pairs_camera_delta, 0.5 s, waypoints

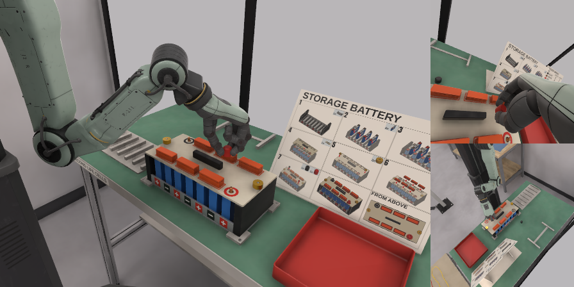R 26 14 734, 3 85 52, 93 -22 30, 9, tips 20 44 147, 31 72 149, 7 72 149, -13 52 67. Base. Camera 1414, 2 -87 -49

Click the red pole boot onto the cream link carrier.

position x=+8 y=+67 z=-52 rotation rx=-0.6 ry=+1.4 rz=+0.9 grip=-9 thumb thumb_x=+2 thumb_y=+24 thumb_z=-10 index index_x=-3 index_y=-14 index_z=-5 middle middle_x=+0 middle_y=-13 middle_z=-6 ring ring_x=+0 ring_y=+0 ring_z=+0 | base forward=+0 left=+0 turn_left=+0.0
